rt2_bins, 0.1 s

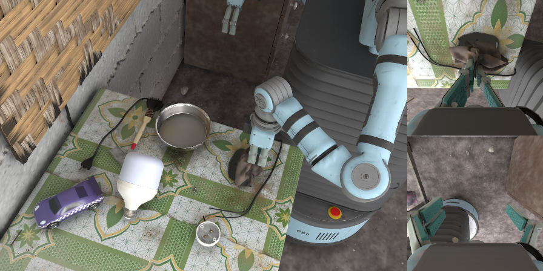R 454 -212 -11, 0 0 -100, 0 -100 0, 120. L 238 355 68, -4 2 -100, 0 -100 -2, 4. Camera 244 949 949, 13 -56 -82, -95 -32 7

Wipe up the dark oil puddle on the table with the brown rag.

0 128 128 128 128 128 128 0 131 126 121 126 127 128 243
